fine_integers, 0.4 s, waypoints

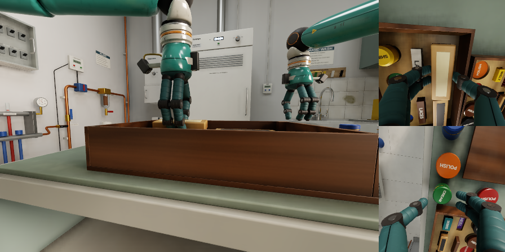R 605 -424 938, 0 0 -100, -98 19 0, 54, tips 0 -36 146, 12 35 147, -12 35 147. L 492 -38 926, 14 -6 -99, 91 -39 15, 35, tips 0 26 145, 12 -26 146, -12 -25 147. Base. Camera 183 -13 944, 99 -14 -9, -14 -99 0
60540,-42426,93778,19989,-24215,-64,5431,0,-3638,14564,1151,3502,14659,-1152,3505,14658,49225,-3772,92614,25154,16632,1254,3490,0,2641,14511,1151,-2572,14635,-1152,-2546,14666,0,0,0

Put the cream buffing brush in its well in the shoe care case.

60540,-42423,93778,19990,-24215,-63,5468,0,-3625,14559,1152,3599,14655,-1152,3510,14653,49226,-3871,91943,25084,16744,1262,1996,0,1291,14071,1152,-1607,14367,-1152,-1445,14369,-3,8,-2
